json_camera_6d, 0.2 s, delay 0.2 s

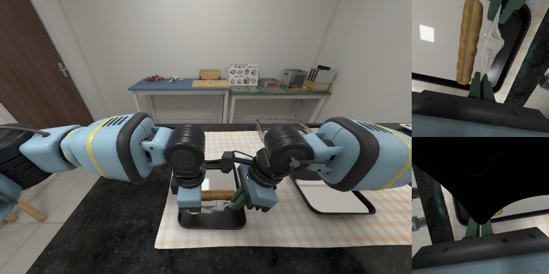R 82 181 374, -34 77 54, -1 -57 82, 6. L -32 189 378, 2 82 57, 1 57 -82, 4. Base. Head 0 35. Camera 398, 0 -82 -57
{"right": {"position": [0.082, 0.181, 0.374], "rotation": [-0.942, -0.272, -0.197, -0.006, -0.574, 0.819], "gripper": 0.006}, "left": {"position": [-0.032, 0.189, 0.378], "rotation": [1.000, -0.020, 0.001, 0.012, 0.569, -0.822], "gripper": 0.004}, "base": [0.000, 0.000, 0.000], "head": [0.002, 0.612]}

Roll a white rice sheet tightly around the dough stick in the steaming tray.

{"right": {"position": [0.083, 0.173, 0.375], "rotation": [-0.950, -0.253, -0.184, -0.006, -0.573, 0.819], "gripper": 0.007}, "left": {"position": [-0.035, 0.181, 0.376], "rotation": [1.000, -0.029, -0.008, 0.010, 0.571, -0.821], "gripper": 0.006}, "base": [0.000, 0.000, 0.000], "head": [0.002, 0.612]}
